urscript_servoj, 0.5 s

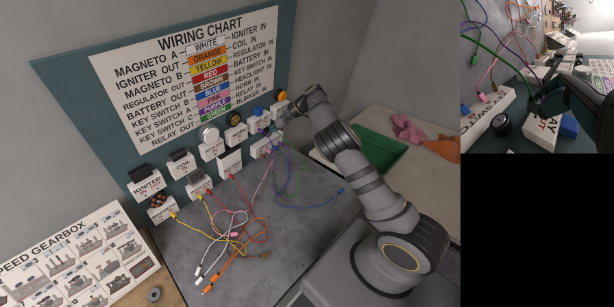R joints 0 56 -56 67 -88 -87 17, 610 -162 238, 63 -8 -77, 0 99 -10, 1, tips 14 30 104, 13 49 104, 6 38 53. Torso joints 595. Base. Camera 125 401 800, 60 -40 -69, -62 -78 -8
servoj([-0.0071, 0.9852, -0.9784, 1.1718, -1.5360, -1.5233, 0.2910])
rq_move(252)
set_thumb([0.014, 0.030, 0.104])
set_index([0.013, 0.049, 0.104])
set_middle([0.006, 0.038, 0.053])
set_torso([0.595])
set_base([0.000, 0.000, 0.0000])

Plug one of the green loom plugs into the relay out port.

servoj([-0.0050, 0.9879, -0.9758, 1.1710, -1.5295, -1.5191, 0.2860])
rq_move(255)
set_thumb([0.019, 0.056, 0.091])
set_index([0.018, 0.025, 0.092])
set_base([0.000, 0.000, -0.0001])
